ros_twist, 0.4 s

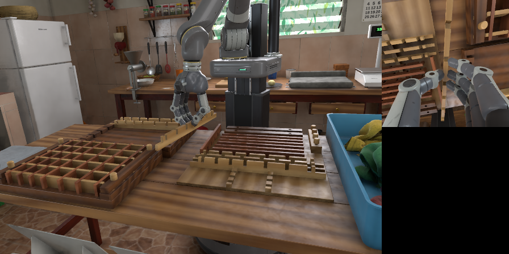R 590 85 146, 2 -8 -100, 8 -99 8, 4, tips 0 -14 174, 30 13 178, 0 13 178, -30 13 178. Base. Camera 1355 626 418, -78 -55 -30, -56 82 -6

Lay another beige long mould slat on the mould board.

twist: {linear: {x: -0.061, y: -0.255, z: -0.002}, angular: {x: -0.09, y: -0.05, z: 1.39}}
gripper: {position: 0.000}
thumb: {thumb_x: 0.000, thumb_y: 0.000, thumb_z: 0.000}
index: {index_x: 0.000, index_y: 0.000, index_z: 0.000}
middle: {middle_x: 0.000, middle_y: 0.000, middle_z: 0.000}
ring: {ring_x: 0.000, ring_y: 0.000, ring_z: 0.000}
cmd_vel: {linear: {x: 0.000, y: 0.000}, angular: {z: 0.000}}
